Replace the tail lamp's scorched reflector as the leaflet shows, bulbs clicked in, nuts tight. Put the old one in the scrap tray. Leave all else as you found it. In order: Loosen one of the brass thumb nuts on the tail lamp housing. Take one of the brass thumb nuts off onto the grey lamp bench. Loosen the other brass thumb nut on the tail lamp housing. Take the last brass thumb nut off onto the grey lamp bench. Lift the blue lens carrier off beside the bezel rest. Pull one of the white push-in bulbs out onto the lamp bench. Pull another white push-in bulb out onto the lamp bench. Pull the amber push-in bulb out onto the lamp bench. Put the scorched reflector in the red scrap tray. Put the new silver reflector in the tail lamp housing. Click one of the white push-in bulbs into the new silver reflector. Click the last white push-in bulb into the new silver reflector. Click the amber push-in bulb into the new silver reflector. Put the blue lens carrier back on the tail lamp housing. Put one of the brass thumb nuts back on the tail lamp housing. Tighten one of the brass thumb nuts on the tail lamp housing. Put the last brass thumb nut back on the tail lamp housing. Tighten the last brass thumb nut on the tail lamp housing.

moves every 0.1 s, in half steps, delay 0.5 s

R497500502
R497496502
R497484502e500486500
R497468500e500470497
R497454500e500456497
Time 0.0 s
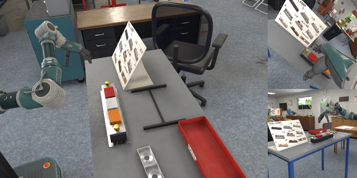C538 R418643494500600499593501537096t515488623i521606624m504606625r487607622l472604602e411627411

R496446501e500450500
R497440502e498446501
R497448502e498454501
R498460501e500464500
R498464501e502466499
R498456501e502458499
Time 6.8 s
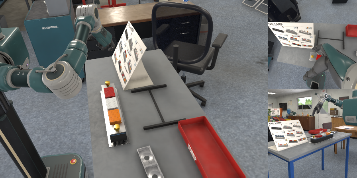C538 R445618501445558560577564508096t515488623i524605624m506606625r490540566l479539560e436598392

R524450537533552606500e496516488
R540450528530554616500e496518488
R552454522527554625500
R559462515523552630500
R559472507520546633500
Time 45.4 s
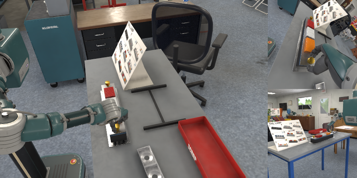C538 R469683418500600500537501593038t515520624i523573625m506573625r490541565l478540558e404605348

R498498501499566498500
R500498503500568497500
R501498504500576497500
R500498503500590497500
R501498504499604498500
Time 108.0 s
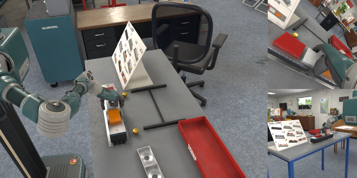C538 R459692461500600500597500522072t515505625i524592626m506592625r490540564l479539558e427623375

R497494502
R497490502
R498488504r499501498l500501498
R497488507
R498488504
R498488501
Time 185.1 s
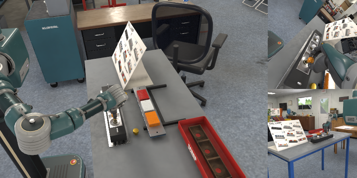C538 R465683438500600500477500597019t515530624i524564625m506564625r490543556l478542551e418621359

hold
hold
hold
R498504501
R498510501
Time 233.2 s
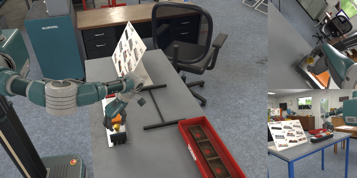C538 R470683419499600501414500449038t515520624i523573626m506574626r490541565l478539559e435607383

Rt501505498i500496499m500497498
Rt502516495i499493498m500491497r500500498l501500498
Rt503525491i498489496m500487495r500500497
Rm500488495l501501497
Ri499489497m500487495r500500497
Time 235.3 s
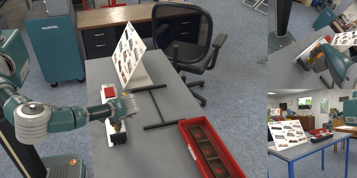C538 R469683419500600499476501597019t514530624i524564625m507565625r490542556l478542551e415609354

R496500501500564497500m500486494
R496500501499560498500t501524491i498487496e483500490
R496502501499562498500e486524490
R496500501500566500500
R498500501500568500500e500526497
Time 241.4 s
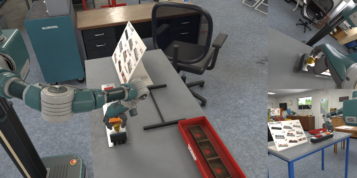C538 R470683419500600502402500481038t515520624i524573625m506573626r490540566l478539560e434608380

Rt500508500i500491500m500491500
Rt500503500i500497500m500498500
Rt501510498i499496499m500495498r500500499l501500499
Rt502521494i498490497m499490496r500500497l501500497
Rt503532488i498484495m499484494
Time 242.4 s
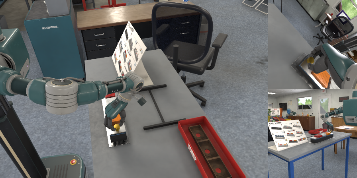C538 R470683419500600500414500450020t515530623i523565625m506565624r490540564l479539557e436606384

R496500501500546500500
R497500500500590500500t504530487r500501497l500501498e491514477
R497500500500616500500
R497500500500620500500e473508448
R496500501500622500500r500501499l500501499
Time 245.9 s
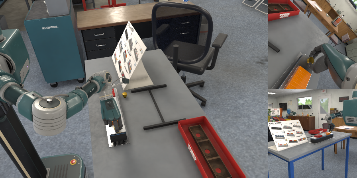C538 R470683419501600500504500400019t514530623i524564624m506565625r490542556l478542551e431613374

Rt507530487m499484493r500501500
Rt504516495i499493498m500492497e503492505
R496498501t499500500i500499500m500499500r500499500
R497498502500476500500t500499500i500501500m500501500r500499500
R497498502500432500500t500499500i500502500m500502500e489464481
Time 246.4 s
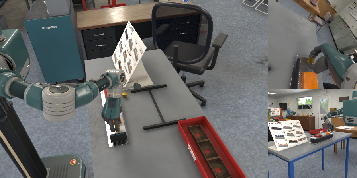C538 R470683419500600500481500402019t513531623i524564624m506565625r490542556l478542551e434609379

R495498503500394500500t500499500i500502500m500502500
R496498501500380500500t499498500i500503500m500503500
R496500501498404501500t500492500i500507500m500506500r500499502l500499503
R497498502499448498500t501493500i499507500r500499506
Ri499504500m500503500r500499505l501498506
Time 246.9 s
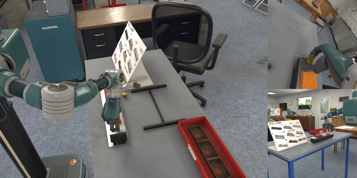C538 R470683419500600500500500400023t513528624i524565625m506567625r490542556l478542551e433606378

Rt502499500l501499503
Rt501507501i500495501m500494501r500500506l501498505
Rt501511501i500490501m500489501r500500505
Rt501508499i500497500m500497499r500500503
Rt500501500i500498500m500498500r500500501
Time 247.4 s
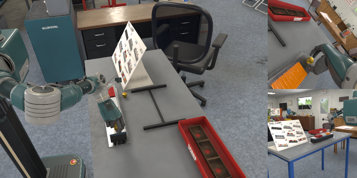C538 R469683419500600500560500420038t514521624i524573625m506573625r490540561l478540555e427602369

Rt500506498i499495499m500494498
R498498501t502520494i499487497m499487496r500500498l500501498
Rt503531488i498482494m499482493r500500497l501500497
Rt504534486i498482494m499482492l501501497
Rr500500497l501501497
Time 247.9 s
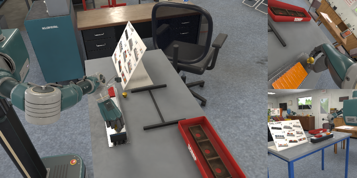C538 R469683419500600500560500420025t515528624i524567625m506568625r490540566l479539559e427602369

Rr500500497
R498500501500524500500m499484493l500500498
R500500503500568500500t504530487i497485494m499485493r500500497l500500498
R500500503500606500500t504527489i497487495m499486494l500500498e535526554
R498500501500620500500t505524491i497489496m500488495r500501497l500501498
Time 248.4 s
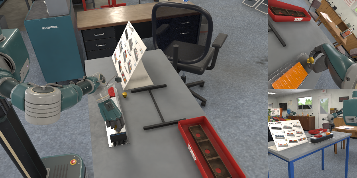C538 R469683419500600500560500420019t515530624i525564625m506564625r490540563l479540556e427602369

R497500502500596500500t507520493i497491497m500488495l500501498
R494500502500552500500t509522493i497490497m500487495r500501498
Rt511522493m500486495r500501499l500501499
Rt511524492
Rt511524492r499501499
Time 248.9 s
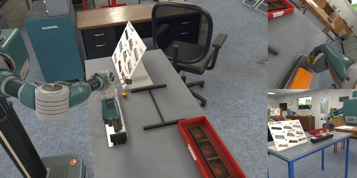C538 R470683419500600500504500400019t510530623i525562625m506565625r490540558l479540553e433606378

Rt509518495i498492498m499489496r500501499
R497500502t503506499i499497499m500496499r500501500
Rt500499500i500500499m500501500r500499500
Rt500499500i500501500
R497500502t500498500i500502500m500502500r500499500
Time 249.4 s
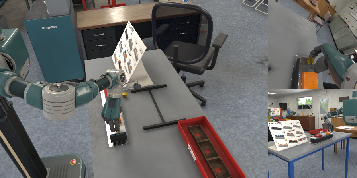C538 R470683419500600500481500402019t511530624i525563625m506566626r490542556l478542551e434608380

Rt500498500i499502500m500502500
R498498501500500500500t501494500i499505500m500505500r500500502l500499501
R498498501t503489500i499512500m500510500r500499504l500500503
Ri499511500r500499507l500499504
Rt503493500i499507500m500505499l501497504
Rr500500504l501498504
Rr500500502l501499504
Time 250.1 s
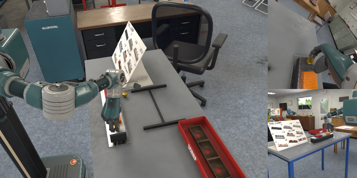C538 R469683419500600500481500402030t511525624i525569625m507571626r490541557l478541552e434608380

R498496501r500500502
R498476501t501500500i500499500
R498456504500498500500l500500501e500438507
R499450508500494500500e501430512
R499458516500484500500
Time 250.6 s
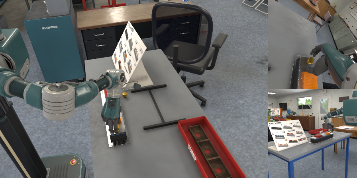C538 R469683419500600500481500402046t514516624i524578625m507577625r490540564l479539557e434608380

R499476533498456501500
R502490548500428500500
R500498559500414500500e502484510
R501500560500410500500e500482507
R502500562499410498500e500490503
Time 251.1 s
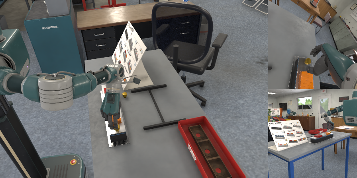C538 R470674421500600500488500401046t515516624i524577625m507577625r490540566l479539559e434598381

R502500562500410500500e496502491
R502502562500412500500e495502489
R502502562500412500500e492494486
R502500562502410499500e490490485
R502500562502410499500
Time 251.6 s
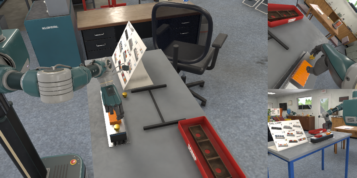C538 R471674434500600500553500415046t515516624i524577625m507577625r490540566l479539559e434594383

R501500560502410499500
R501502560500412500500e491500484
R502500562500412500500e492496486
R505500563500410500500e495492493
R504502561501410502500e500490503
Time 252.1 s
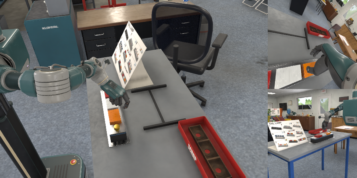C538 R471674449500600500597500476046t515516624i524577625m507577625r490540566l479539559e432593380

R503502559501412502500e505482518
R501500553503424500500e509476530
R502498545503436500500e511478536
R503498539503444500500e512504524
R503498539502444499500e515550507
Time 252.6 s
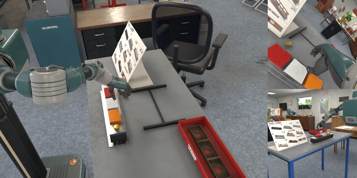C538 R472675465500600498582501558046t515516624i524577625m507577625r490540566l479539559e432591379

R500500542502442499500e517594496
R500502542501440502500e517612503
R501502546500430500500e521608529
R502502555500418500500
R501504560500410500500
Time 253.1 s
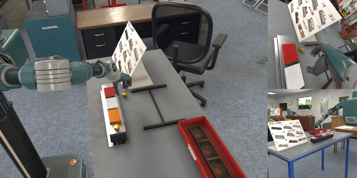C538 R473675475500600499544500590046t515516624i524577625m507577625r490540566l479539559e434591385

R501506558500410500500
R499522547500426500500
R499536537502448499500e508530587
R498550521500472500500
R497554510
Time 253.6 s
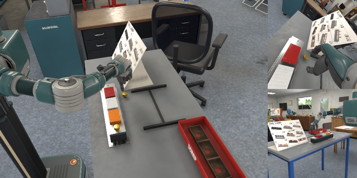C538 R474676487500600500483500599046t515516624i524577625m507577625r490540566l479539559e440614396

R497542502499498498500
R498518501
hold
hold
R498514501
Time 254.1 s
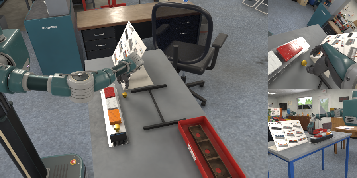C538 R474685495499600500446499584046t515516624i524577625m507577625r490540566l479539559e442623414

R500530503
R500542503
R500542503
R498538501
R497530502t500502500i500497500m500498500
R497516502t500508500i500492500m500492500
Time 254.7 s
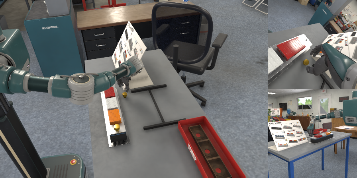C538 R474689495500600500446500584046t515516624i524577625m507577625r490540566l479539559e441626415

Rt500511500i500488500m500489500
Rt500511500i500488500m500489500
Rt500509500i500495500m500495500
Rt500502500i500496499m500495500
Rt501504499i499496499m499498499
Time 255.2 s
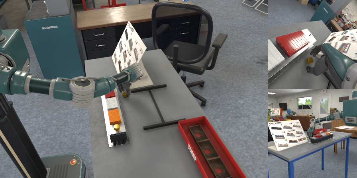C538 R474698496500600500446500584044t515517624i524575625m507576625r490540566l479539559e440631417

R498500501t502517495i498489497m499492497r500501498l500500498
Rt503530488i498484495m499487494r500500497l501500497
Rt503532487i498483494m499486494
Rt504532486i497481493m499484493r500500497l501501497
Rt504531487r500500497
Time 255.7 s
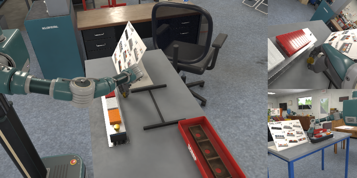C538 R474699496500600500446500584023t515527624i524565625m507565625r490540566l479539559e440631417

R497494502l500500498
R497476502i498480493r500500497l500500498e504482499
R498454501e507468493
R498428501t503530488i498481493m501486494r500501497l500501498
R496414501t503528489i497483494l500501498
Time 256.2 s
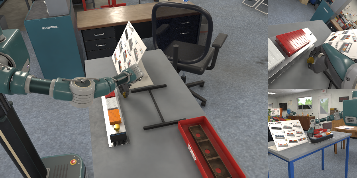C538 R475699496500600500446500584019t515530624i523564625m505563625r490540561l479540555e440631417

R491414504t502526490i497485494m500488495
R485430506500494500500t502523492i497486496m499489496r499501499l500501499
R477454509500466500500t502521493i497488496m499490496l500501499e505480531
R475474510500436500500t502520494m500491496r499501499e502484565
R469490515498418501500t502518494i497489496r500501499
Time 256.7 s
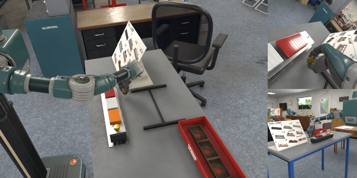C538 R474686496500600500446500584019t515529624i525563625m507563625r491541558l479540552e441623414

R464494515498414501500t502517495m500492497r500502499
R460498516498412501500t503520494m499491497
R459500514500412500500t503523492i498487496m499490496
R457500515500412500500t504526491i498486495m499489495e481492584
R459500514497412500500t504527490e478488579
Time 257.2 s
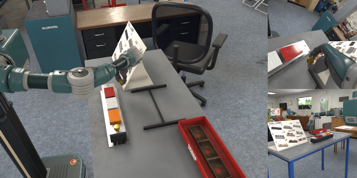C538 R470676497500600500420500560020t514528624i524562626m507563625r490542556l478542551e442618423

R459500514497412500500t504528490i497485495m500488495e477488572
R459500514498414501500e478490559
R459500514500414500500t504527490
R460500513499416498500t504525491i498486495m499489495
R466508511499430498500t504523492i498487495m499490496
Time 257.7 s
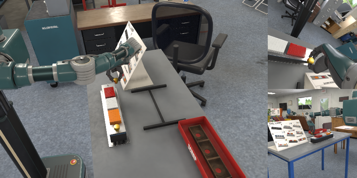C538 R461675501500600501400500496020t514528624i524562626m506563625r490543556l478542551e439616443

R474514508500450500500t503522493m499491496
R485512503498474501500t503521494i497488496
Rt503520494
Rt503522493
hold
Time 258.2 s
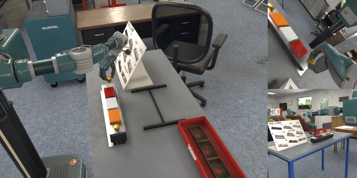C538 R452676504500600500429501430019t515528624i524562626m506563625r490543556l478542551e435614453

Rt503523492i498486495
Rt503524492m500490496
hold
Rt503525491
hold
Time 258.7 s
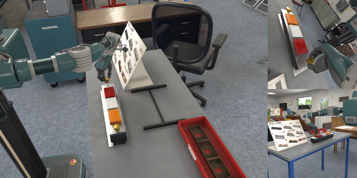C538 R450678505500600500442500419020t515528624i523563626m505563625r490543556l478542551e434615454

hold
R499504496
R500508493
R501512494
R499512498t502524492
R497512500
R497510500
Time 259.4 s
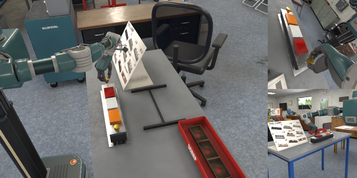C538 R450678505500600500442500419020t515528624i523563626m506563625r490543556l478542551e434615454

hold
R497502500
hold
hold
R497502500
